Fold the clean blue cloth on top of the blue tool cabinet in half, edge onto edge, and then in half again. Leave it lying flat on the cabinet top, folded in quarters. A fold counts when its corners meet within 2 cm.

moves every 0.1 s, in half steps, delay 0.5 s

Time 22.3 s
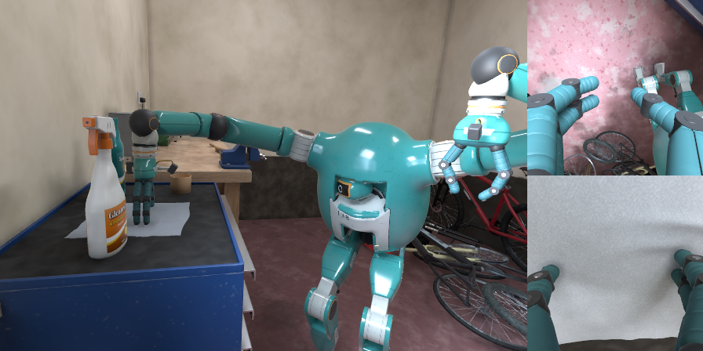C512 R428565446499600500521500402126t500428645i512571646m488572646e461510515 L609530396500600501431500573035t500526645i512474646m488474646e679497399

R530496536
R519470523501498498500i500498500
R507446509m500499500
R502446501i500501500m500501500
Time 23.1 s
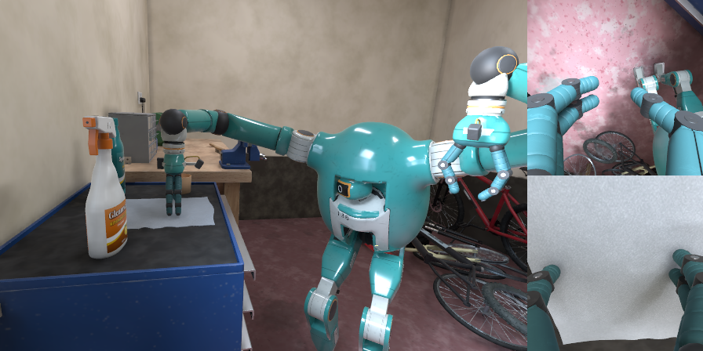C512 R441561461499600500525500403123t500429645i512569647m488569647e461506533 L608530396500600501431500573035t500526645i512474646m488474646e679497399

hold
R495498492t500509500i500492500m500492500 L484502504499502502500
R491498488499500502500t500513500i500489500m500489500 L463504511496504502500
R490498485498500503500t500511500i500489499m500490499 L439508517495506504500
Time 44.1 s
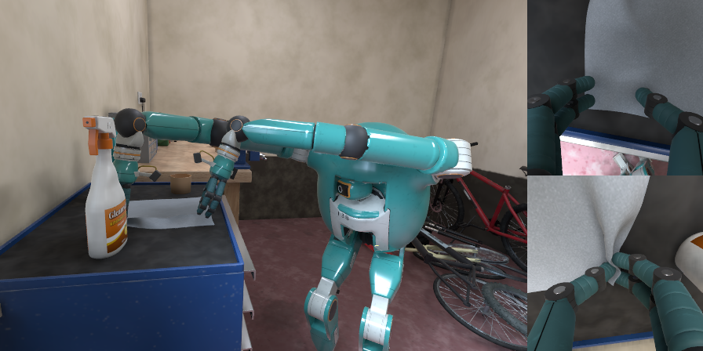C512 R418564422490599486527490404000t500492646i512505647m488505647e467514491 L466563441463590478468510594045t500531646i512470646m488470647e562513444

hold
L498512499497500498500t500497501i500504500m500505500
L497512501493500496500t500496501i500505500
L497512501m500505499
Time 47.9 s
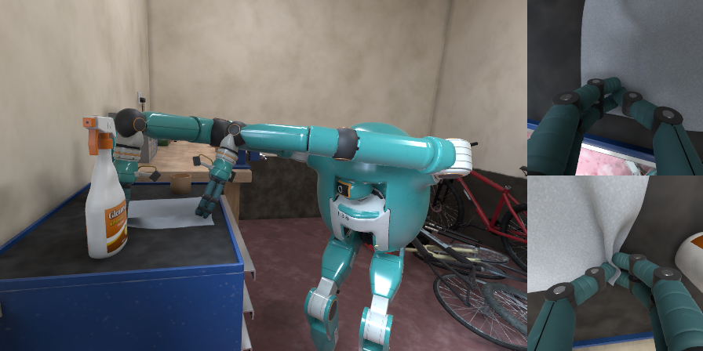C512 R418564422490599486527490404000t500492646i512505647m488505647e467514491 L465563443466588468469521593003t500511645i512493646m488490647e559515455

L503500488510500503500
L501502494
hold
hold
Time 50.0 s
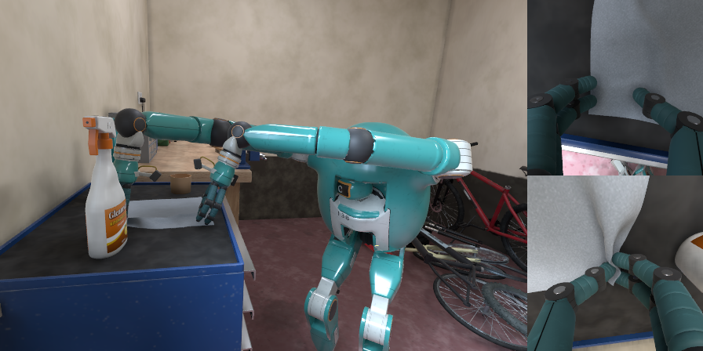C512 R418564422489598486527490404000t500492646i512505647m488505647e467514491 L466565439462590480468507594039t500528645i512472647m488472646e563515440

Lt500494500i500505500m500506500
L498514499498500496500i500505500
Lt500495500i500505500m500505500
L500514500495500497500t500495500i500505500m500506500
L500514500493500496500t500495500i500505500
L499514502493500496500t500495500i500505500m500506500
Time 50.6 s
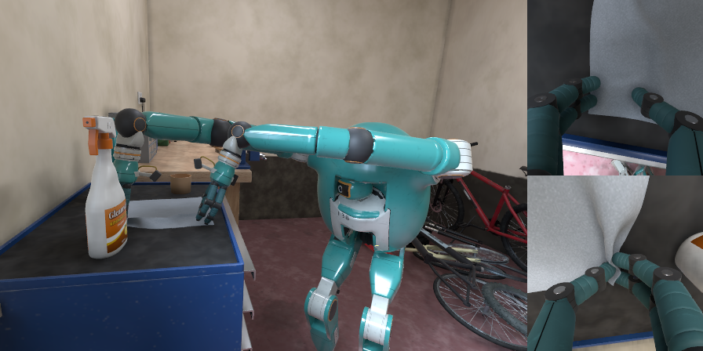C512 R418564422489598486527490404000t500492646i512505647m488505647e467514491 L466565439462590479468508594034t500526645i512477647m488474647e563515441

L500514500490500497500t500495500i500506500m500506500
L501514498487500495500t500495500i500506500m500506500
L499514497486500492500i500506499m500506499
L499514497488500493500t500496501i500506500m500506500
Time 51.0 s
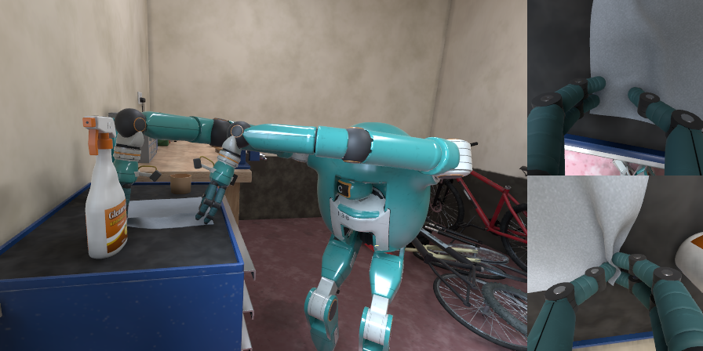C512 R418564422489598486527490404000t500492646i512505647m488505647e467514491 L466565440463590477468511594023t500521645i512484647m488478647e562515443

L500512496491500495500t500497501i500505500m500506500
L501512494495498497500t500497501i500505500m500505500
Lt500497501i500506500m500506500
Lt500496501m500505500
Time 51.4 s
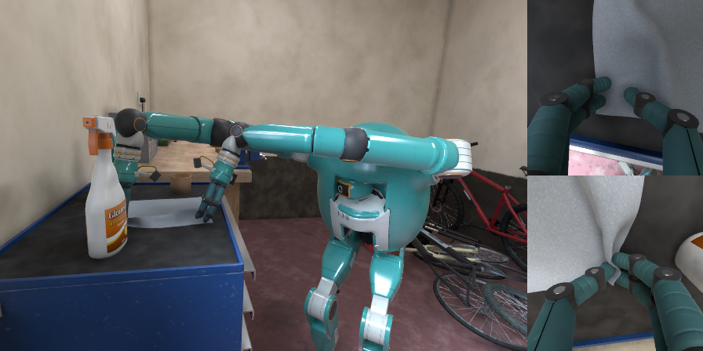C512 R418564422489598486527490404000t500492646i512505647m488505647e467514491 L466565441464589472469517593012t500516645i512490647m488484647e561515449

L499510502t500496500m500505500
Lt500495500m500505500
L498508503t500494500m500505500
Li500502499m500506500
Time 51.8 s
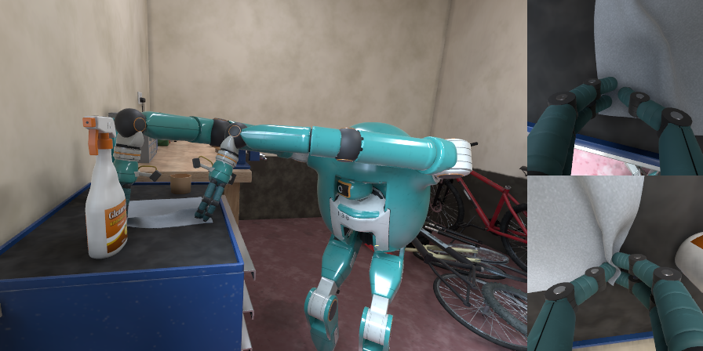C512 R418564422489599486527490404000t500492646i512505647m488505647e467514491 L466566440466588467469522592001t500511645i512496647m488490647e560516452

L498508503t500495499m500507499
L498508503t500496498i500505498m500505498
Lt500492496i500508496m500508496
Lt500490494i500510495m500510495
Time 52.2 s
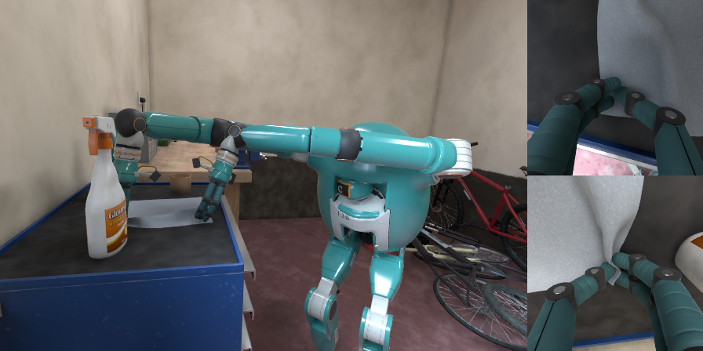C512 R418564422489599486527490404000t500492646i512505647m488505647e467514491 L466565440466588467468523592000t500507646i512498648m488493647e560515452

Lt500490495
hold
Lm500508497
hold
L498508503504502500500
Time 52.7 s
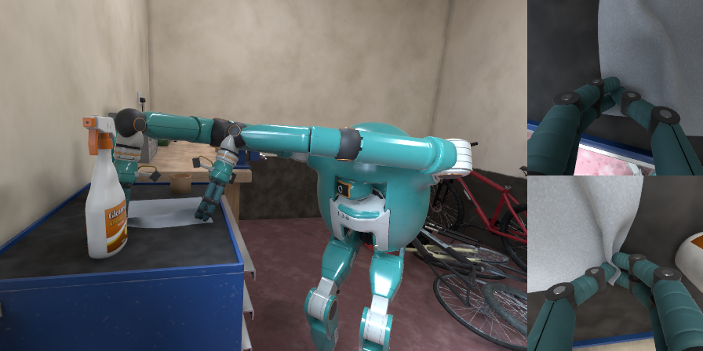C512 R418564422490599486527490404000t500492646i512505647m488505647e467514491 L466565440467588467468523592000t500503645i512498647m488495647e560515452

L499508502511502504500
L500510500519500507500
L499510497526500506500
L499510497530500509500
L500510500532502510500
L501510498532502510500
L500510500527500509500
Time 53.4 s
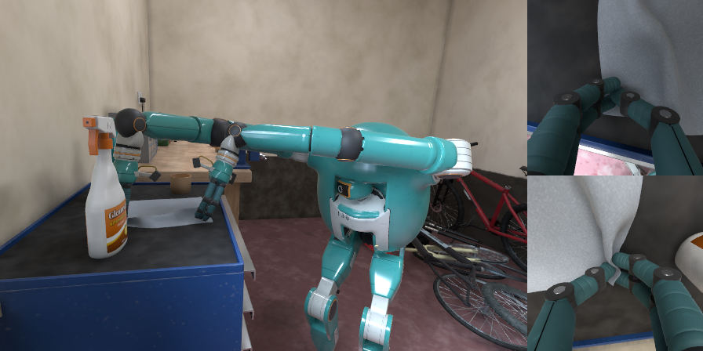C512 R418564422489599486527490404000t500492646i512505647m488505647e467514491 L466565440464589471469518593000t500503645i512498647m488495647e561514446

L500510500522500506500
L499510502514500504500i500509496
L499510502511500502500
L499510502
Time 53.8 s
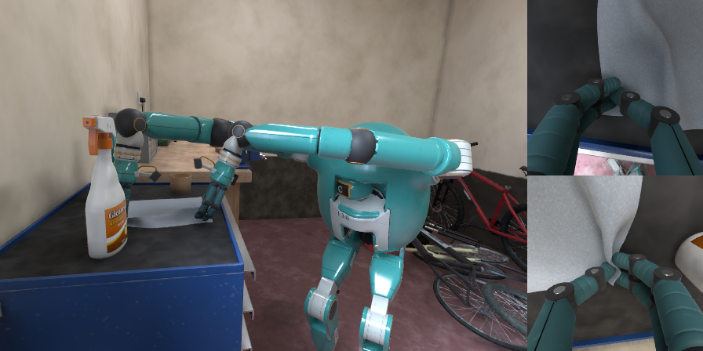C512 R418564422489599486527490404000t500492646i512505647m488505647e467514491 L466565439458590492468494595000t500503645i512498647m488496646e565515434

hold
hold
hold
Lt500494497
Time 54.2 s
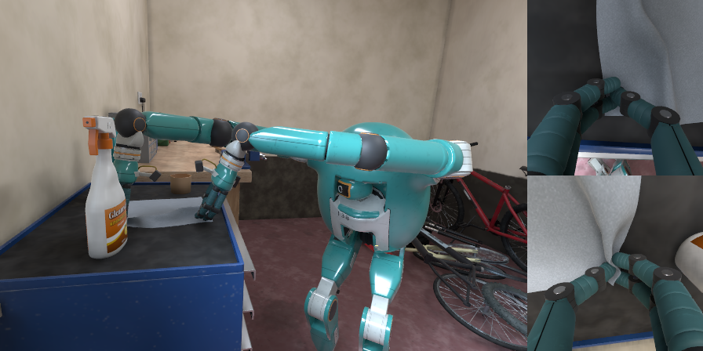C512 R418564422489599486527490404000t500492646i512505647m488505647e467514491 L466565439454589502468482593000t500503645i512498647m488497646e567517429

Lt500503499
Lt500504500
Lt500508502
Lt500508503
Lt500508502
Lt500508502
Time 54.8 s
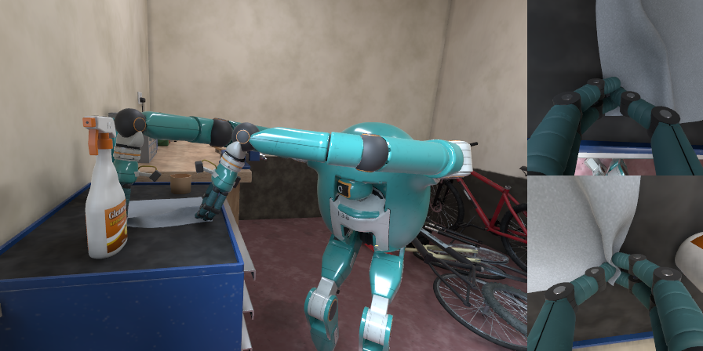C512 R418564422489599486527490404000t500492646i512505647m488505647e467514491 L466565439454589503468481593000t500504645i512498647m488498646e567517429

Lt500508502
Lt500508502
Lt500509502
Lt500509501
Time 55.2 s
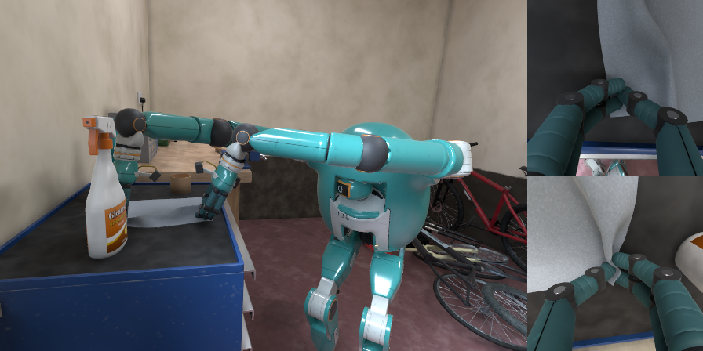C512 R418564422490599486527490404000t500492646i512505647m488505647e467514491 L466566439455589503468481593000t500515648i512505644m488503643e567518429

Lt500509501
Lt500509501
L498500499t500484496i500484503m500485504
L498486499t500486494i500479503m500473504
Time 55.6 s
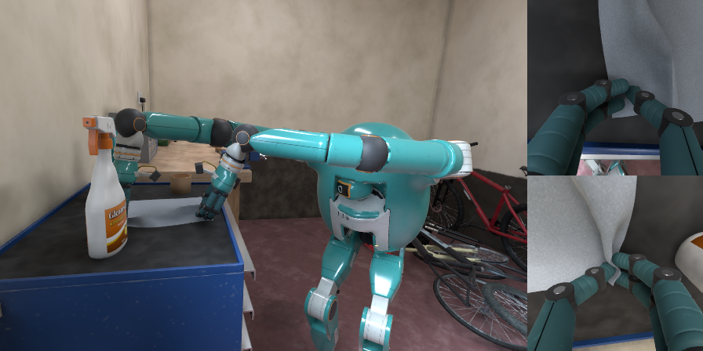C512 R418564422490599486527490404000t500492646i512505647m488505647e467514491 L466566439455589503468481593001t500523650i512506644m488504643e567518429

L500472500t500498495i500477502m500463503
L498462503497500501500t500515497i500470501m500464500
L496462507493500500500t500523499i500469500m500473499
L496474514488500500500t500522500i500474501m500481500
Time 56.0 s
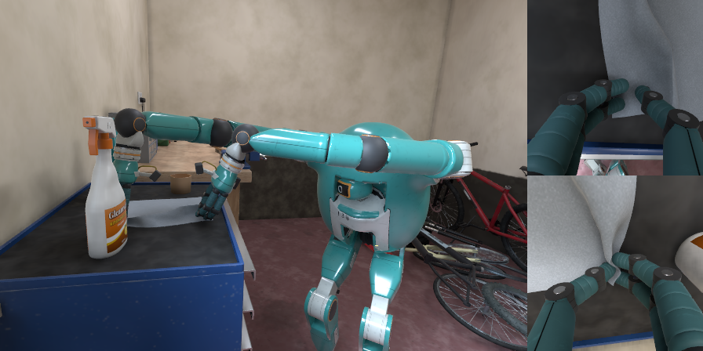C512 R418564422490599486527490404000t500492646i512505647m488505647e467514491 L466566439455589503468481593012t500534651i512506644m488504643e567518429

L494488518484500500500t500514500i500482500
L494496522482500499500m500496501
L494498522482500499500m500499500
L494500518485500498500
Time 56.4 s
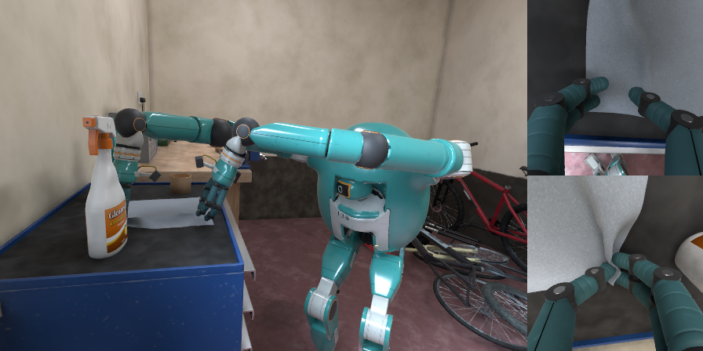C512 R418564422490599486527490404000t500492646i512505647m488505647e467514491 L466558440454589501468483593052t500535646i512470647m488462646e567514431

L495500513489500498500
L497500505
L499500502497500501500
hold
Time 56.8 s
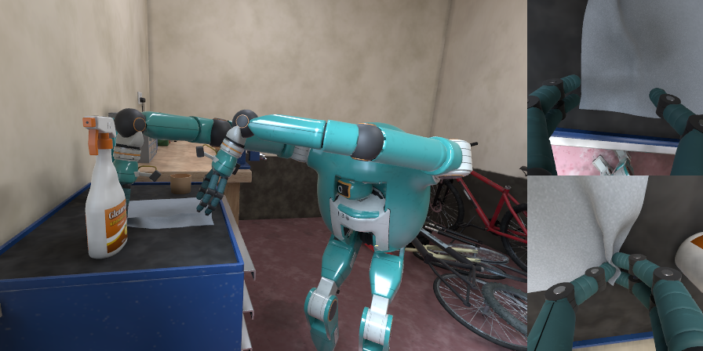C512 R418564422490599486527490404000t500492646i512505647m488505647e467514491 L465557443455589491468493595079t500548646i512453647m488452647e565511436

hold
hold
hold
hold
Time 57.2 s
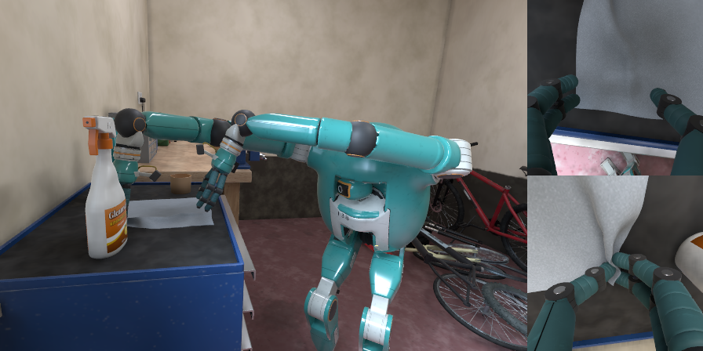C512 R418564422490599486527490404000t500492646i512505647m488505647e467514491 L465557446456588485468500595079t500548646i512452647m488452647e564510439

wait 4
L499516495505500496500
L499530490509500493500
L498534492508500495500
L498532496504500498500
L499528497501500498500
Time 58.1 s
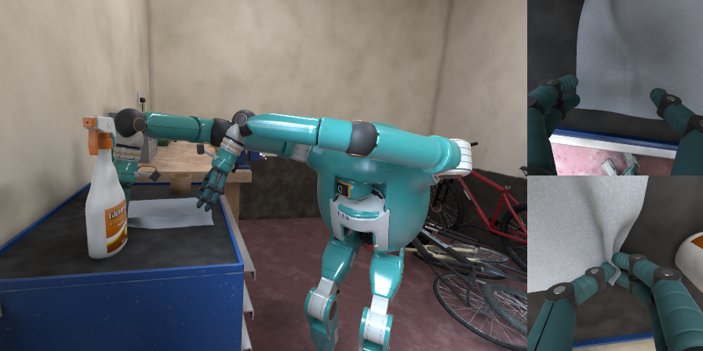C512 R418564422490599486527490404000t500492646i512505647m488505647e467514491 L465557446456588485468500595079t500548646i512452647m488452647e564510439

L499522497
L500514500
hold
L496510507
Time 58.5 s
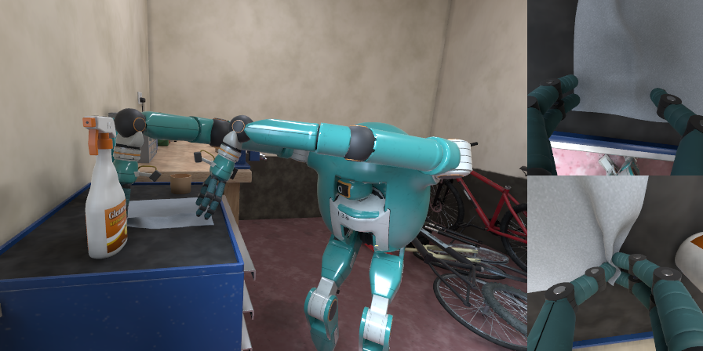C512 R418564422490599486527490404000t500492646i512505647m488505647e467514491 L465564444458590489468497595079t500548646i512452647m488452647e563514440

L494510515m500499501
L492510521
L492510521
L491508523m500507502
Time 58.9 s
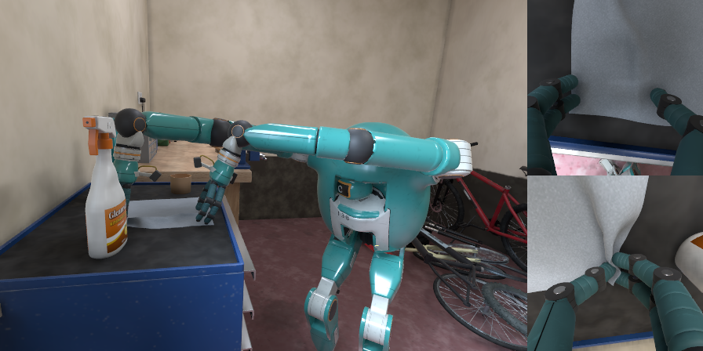C512 R418564422490599486527490404000t500492646i512505647m488505647e467514491 L465565444459590488468498595079t500548646i512452647m488453646e563515440

L492508525m500511502
L491508523m500513502
L492508521m500515502
L495508516m500516501
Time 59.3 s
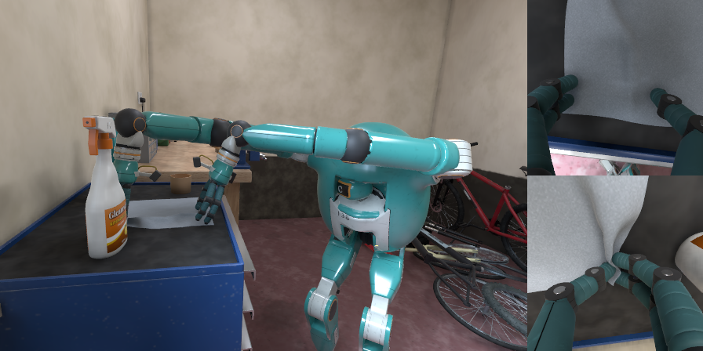C512 R418564422489599486527490404000t500492646i512505647m488505647e467514491 L464565447459590487468499595084t500548646i512452647m488444646e562515444

L497510510m500516501
Lm500515500
Lm500514500
L497510505t500498500i500504500m500509500
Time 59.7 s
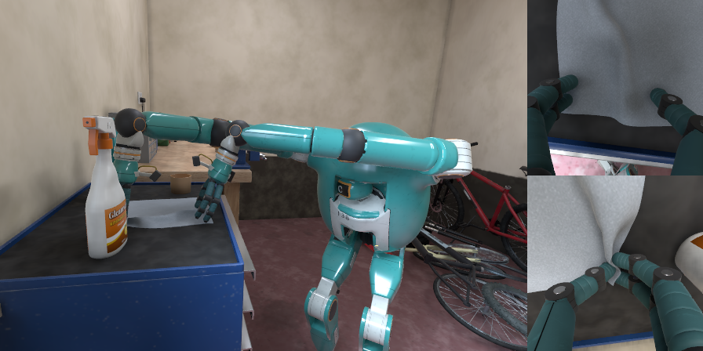C512 R418564422489599486527490404000t500492646i512505647m488505647e467514491 L462565451459590487468499595082t500548646i512452647m488446647e560515449

L498510499503500499500t500490500i500511500m500511500
L500512493501500498500i500511500m500513501
L501512494498500499500t500492500i500512500m500513501
L500512496498500499500t500490500i500511500m500513501
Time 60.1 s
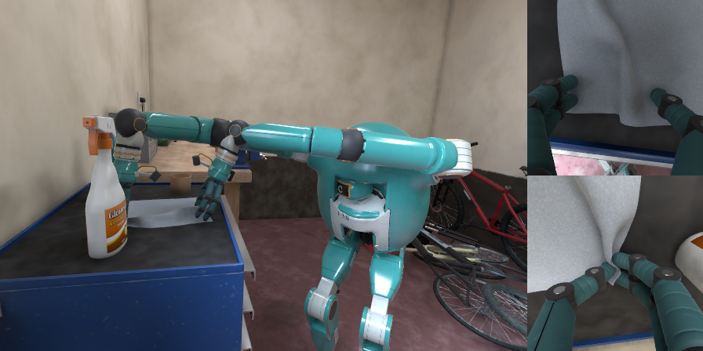C512 R418564422489599486527490404000t500492646i512505647m488505647e467514491 L462565451459590487468499595080t500549646i512452647m488452646e560515449

L499512497t500494500i500505500m500512500
L498512499501500498500t500495500i500504500m500505500
L498512499t500496500m500505500
L498512499m500505500
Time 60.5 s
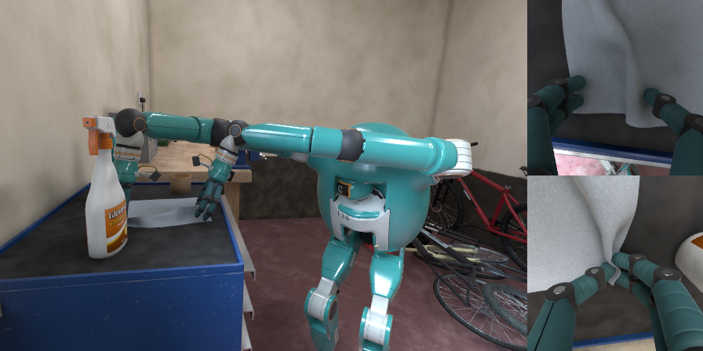C512 R418564422489599486527490404000t500492646i512505647m488505647e467514491 L463565449460590485468502595059t500539646i512465647m488460647e560515449

L500510496
L500510496
L500510496m500504501
Lt500496499i500503499m500501501
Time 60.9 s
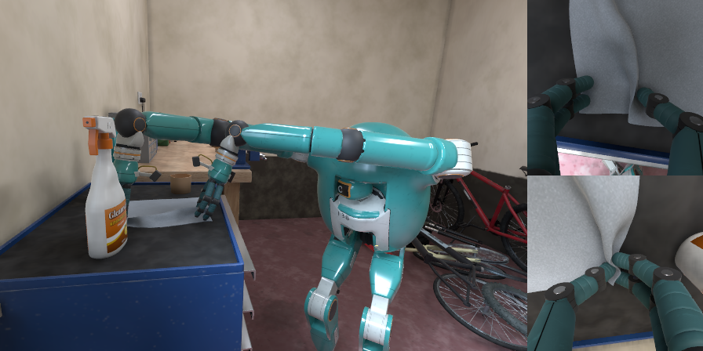C512 R418564422489599486527490404000t500492646i512505647m488505647e467514491 L463565448461591483468504595048t500532646i512470647m488464646e560515450

L499510497t500492498i500506499m500503500
Lt500494498
Lt500497500m500501501
L500510500i500501500
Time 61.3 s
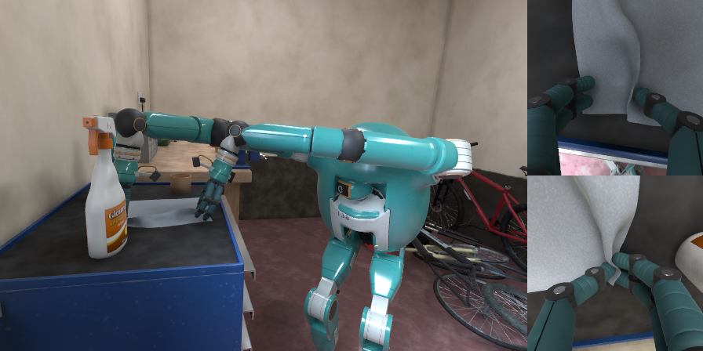C512 R418564422490599486527490404000t500492646i512505647m488505647e467514491 L464565447461591484468503595043t500530646i512470647m488469646e561515448

hold
L499510502
L498510503502500501500
L498512503498500499500
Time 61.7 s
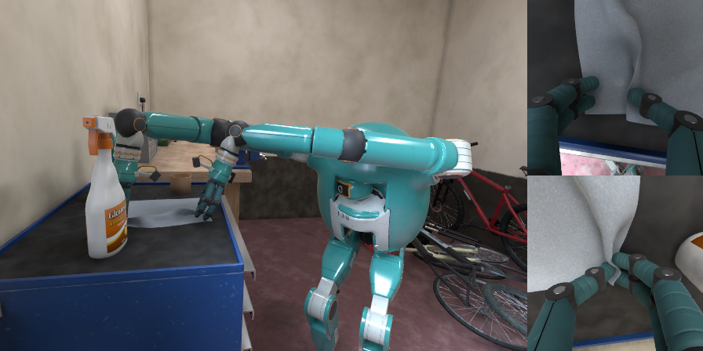C512 R418564422489599486527490404000t500492646i512505647m488505647e467514491 L464565446461591484468503595034t500524644i512475646m488470645e561515447

L497512501493500496500
Lt500501500
hold
hold
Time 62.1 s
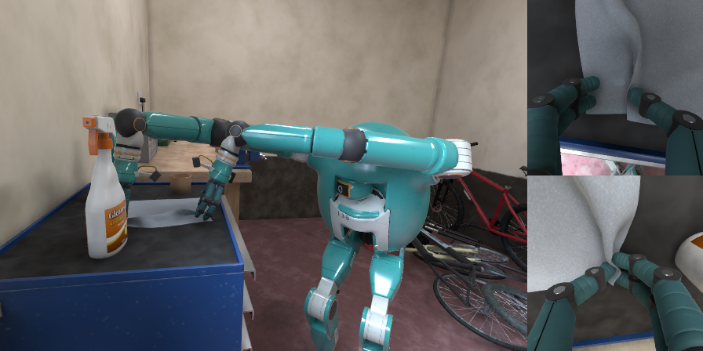C512 R418564422489599486527490404000t500492646i512505647m488505647e467514491 L464565446461590484468503595034t500524645i512476646m488471646e561515446

L499510502500500500500t500498500i500503500m500502501
L497510505t500492498i500506499m500506500
L496510507498502499500t500487496i500510497m500510498
L497510510498502499500t500487496i500510497m500513498
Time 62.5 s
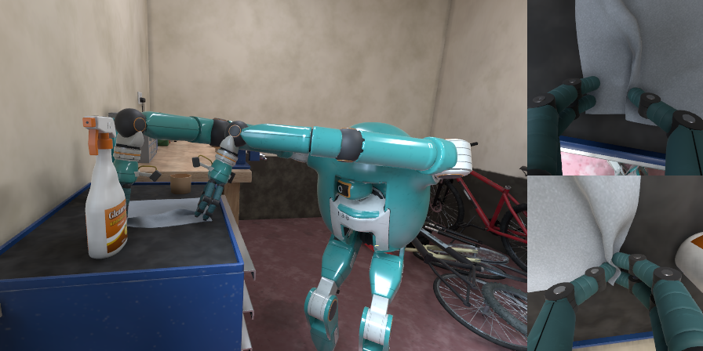C512 R418564422489599486527490404000t500492646i512505647m488505647e467514491 L464566446462590480468507594033t500524645i512476646m488471646e560515450

L496508511498500499500t500491497i500508498m500513498
L496508511498500499500t500494498i500506499m500511498
Lt500496499i500505499m500509498
L496506507t500496500i500504500m500508499
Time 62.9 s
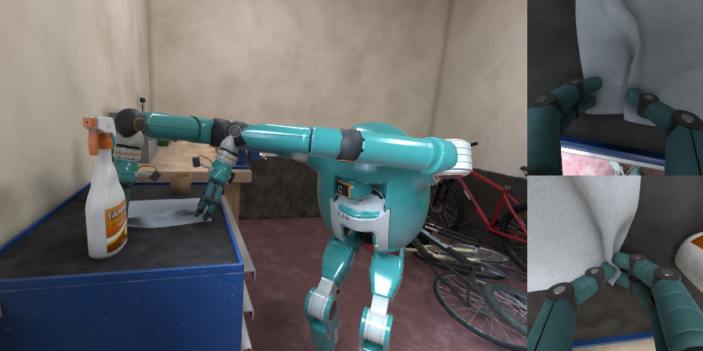C512 R418564422489599486527490404000t500492646i512505647m488505647e467514491 L464566447462590479468509594019t500514642i512483644m488473645e560516451

Li500503500
Lm500505500
Lt500500501i500501501m500503501
Lt500503502i500499501m500501501
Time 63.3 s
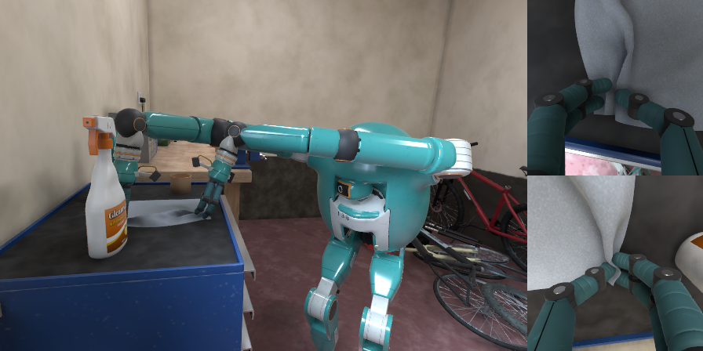C512 R418564422490599486527490404000t500492646i512505647m488505647e467514491 L463566448463590477468511594004t500507640i512490643m488482644e559516455

Lt500504503i500498502m500500502
Lt500504503i500497502m500499502
Lt500504502
hold
hold
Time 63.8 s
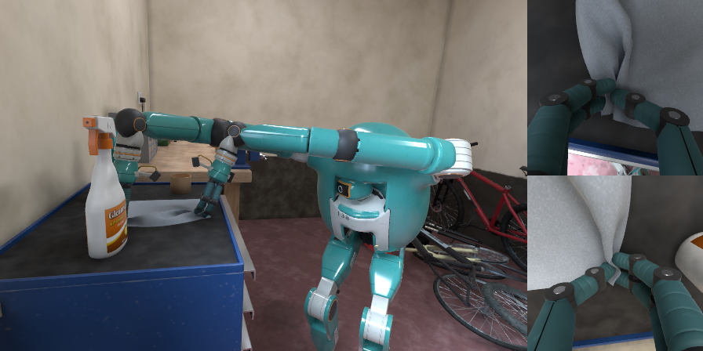C512 R418564422489599486527490404000t500492646i512505647m488505647e467514491 L463566448463590477468511594000t500506641i512492644m488485644e559516456

Lt500501501i500499501m500498502
Lt500501501
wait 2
L498512503488500497500
L500516504475502495500
L500514504479502497500
hold
L500512496
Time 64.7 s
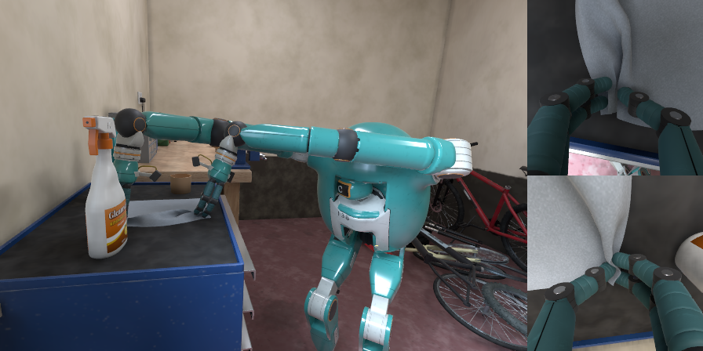C512 R418564422489599486527490404000t500492646i512505647m488505647e467514491 L463566448463590477468511594008t500511645i512489647m488485645e559516456

hold
hold
L499510497507498500500
L498508499513498501500t500505502i500498500
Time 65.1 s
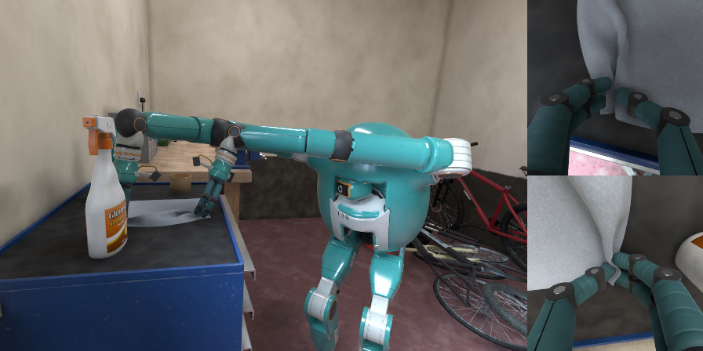C512 R418564422490598486527490404000t500492646i512505647m488505647e467514491 L463566449464587466469523592005t500509644i512489647m488484646e559518463

L497508501517500503500t500509502i500495500m500498501
L498506503516500505500t500510501i500493500
Lt500509501m500498501
Lt500507501
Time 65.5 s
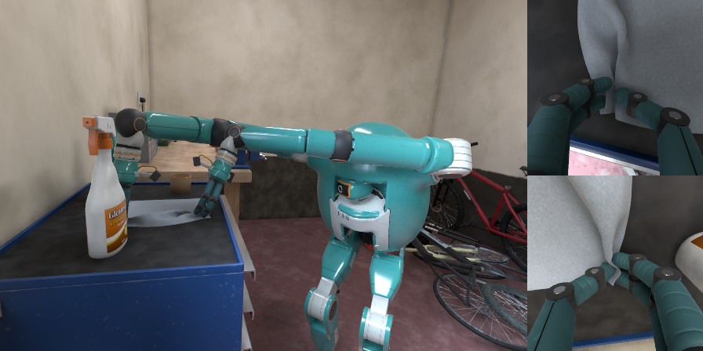C512 R418564422489598486527490404000t500492646i512505647m488505647e467514491 L463566449464587466469523592005t500509644i512489647m488484646e559517462

Lt500505501
Lm500499500
Lt500505501
hold
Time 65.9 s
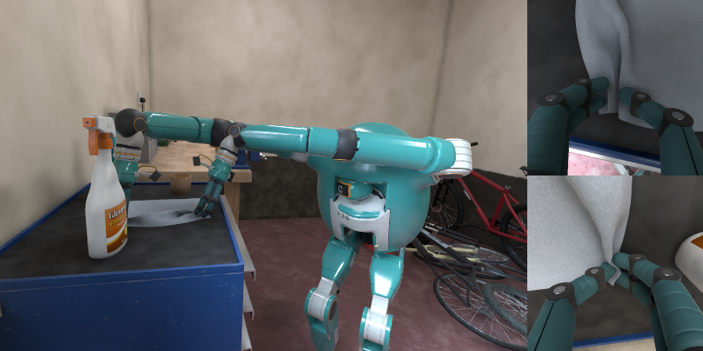C512 R418564422489599486527490404000t500492646i512505647m488505647e467514491 L463565449462589475468513594017t500516645i512483647m488482646e560516454

L499508502t500499501i500504500m500503501
L499508502498502499500t500497501i500505500
L498508499494502499500i500505500m500504501
L499510497492500498500t500495500i500505500m500506500
L500508496492500498500t500495500i500505500m500506500
L500508496490500497500t500496500i500505500m500506500
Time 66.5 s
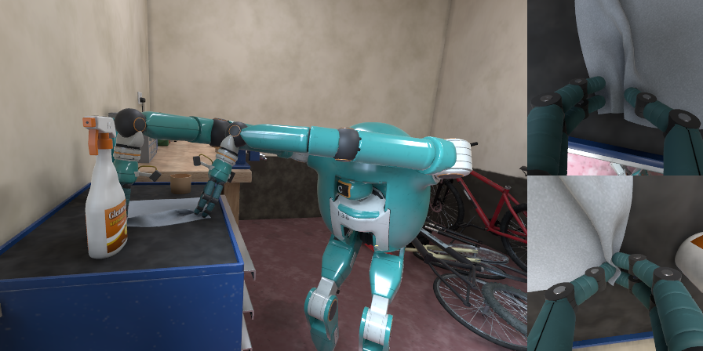C512 R418564422489599486527490404000t500492646i512505647m488505647e467514491 L463566449462589475468512594020t500519645i512481647m488482646e560515454

L500508496490500497500t500496500i500505500m500506500
L501508498492500498500t500496500i500505500m500505500
L501506498495500497500t500496500i500505500m500505500
Lt500496500i500506500m500505500
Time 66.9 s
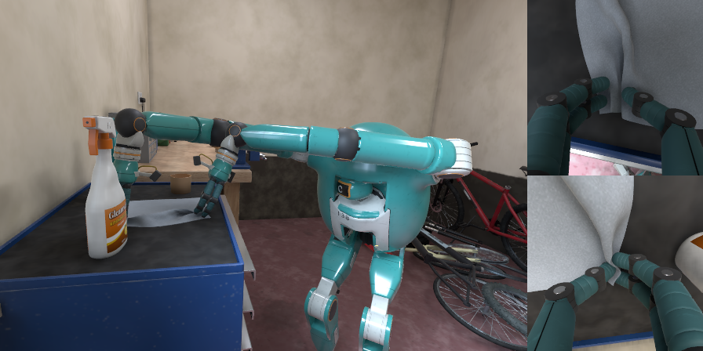C512 R418564422489599486527490404000t500492646i512505647m488505647e467514491 L463565449462588472468516593011t500514645i512488647m488485647e559516455

L499506502t500496500i500506500m500505500
Lt500495500m500506500
L499506502t500495500m500506500
Lt500498499m500503499
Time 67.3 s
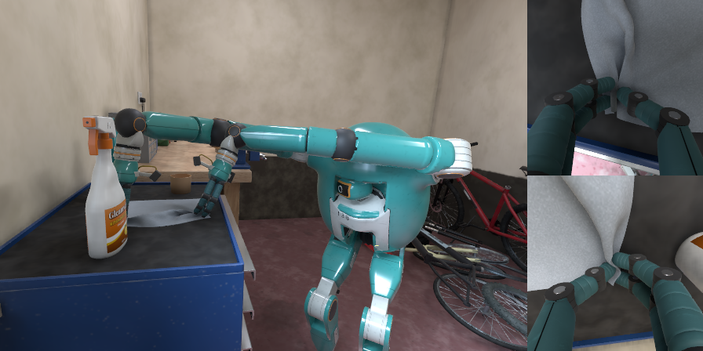C512 R418564422490599486527490404000t500492646i512505647m488505647e467514491 L464565448464587466469523592000t500509645i512493647m488491647e559516459

L497508501500500500500t500494497i500505497m500506497
Lt500491495i500508496m500509496
Lt500489495i500509496m500510496
hold
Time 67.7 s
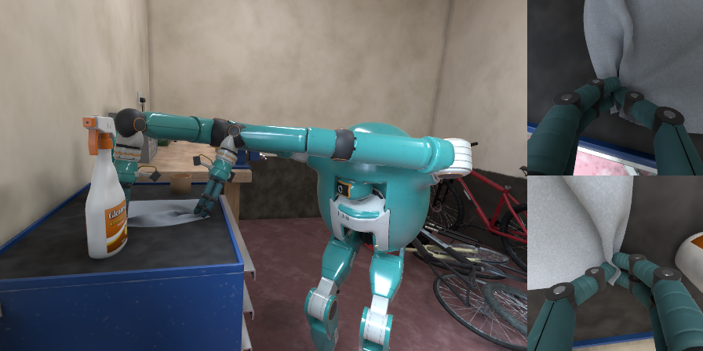C512 R418564422489599486527490404000t500492646i512505647m488505647e467514491 L464565447464587465469524592000t500507646i512498648m488493648e559516460

hold
hold
hold
L499500497506500501500
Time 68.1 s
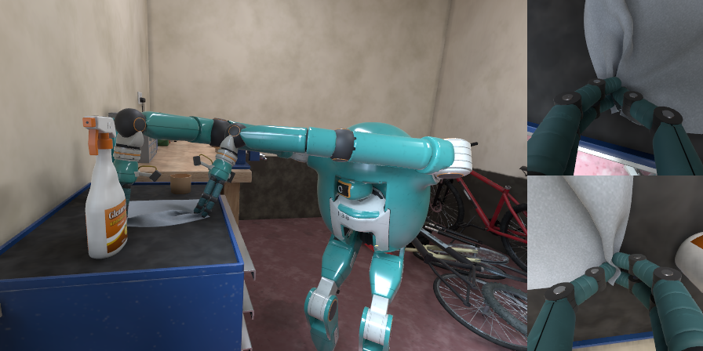C512 R418564422489599486527490404000t500492646i512505647m488505647e467514491 L464565447464587465469525592000t500505646i512499647m488493647e559517461

L501494491512500503500
L504486477519500504500
L507478469523500504500t500493497i500505497m500508497
L508480458521500503500t500495498i500504498m500506498
L510484457517500503500
L510488460514500504500
L508490467512500503500
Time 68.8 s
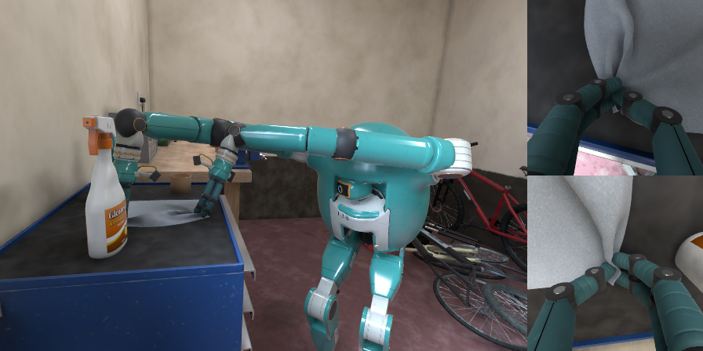C512 R418564422490599486527490404000t500492646i512505647m488505647e467514491 L464564446463588470468519593000t500505646i512499647m488494647e560514452

L504496481
hold
hold
hold
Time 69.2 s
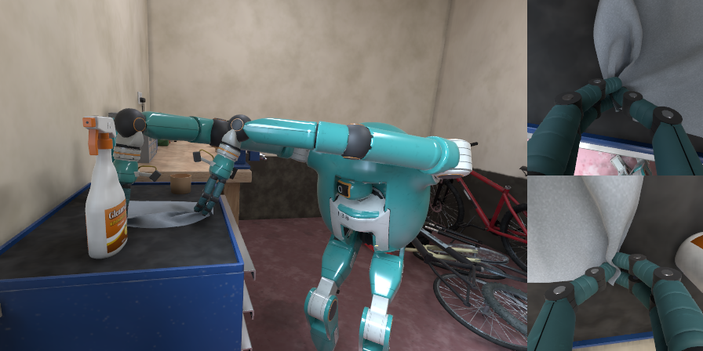C512 R418564422490599486527490404000t500492646i512505647m488505647e467514491 L466560437460590483468503595000t500506646i512499647m488494648e564512438

L498504499496500500500
L499508502488500497500
L497514505481500493500
L497518505476500493500
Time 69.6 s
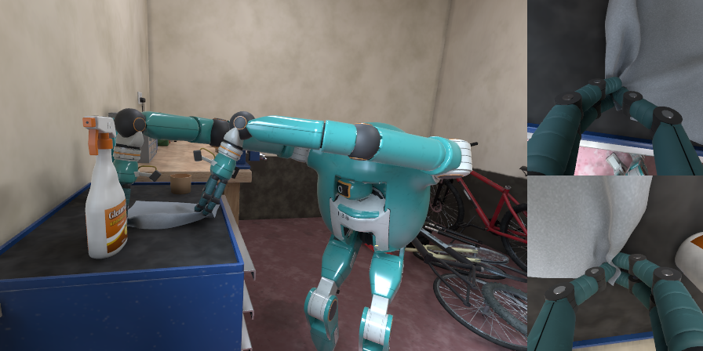C512 R418564422490599486527490404000t500492646i512505647m488505647e467514491 L467559435460591486468500595000t500506646i512499647m488494648e565512436

L499518506475500495500
L500518504480500495500
L497520505488500497500
L498520503494500499500
